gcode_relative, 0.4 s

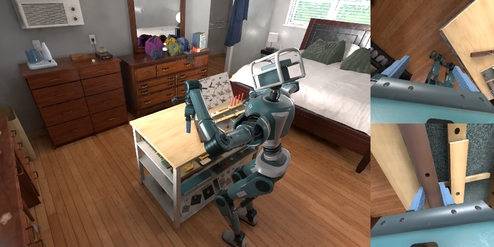R 289 -514 39, 0 0 -100, 96 -28 0, 36. L 309 382 387, 0 0 -100, 39 -92 0, 110. Base. Camera -181 1126 978, 48 -68 -55, -81 -59 3

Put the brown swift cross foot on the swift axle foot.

T1 G91 G1 X0.8 Y1.7 Z9.0 A0.0 B0.0 C0.0 S0.3
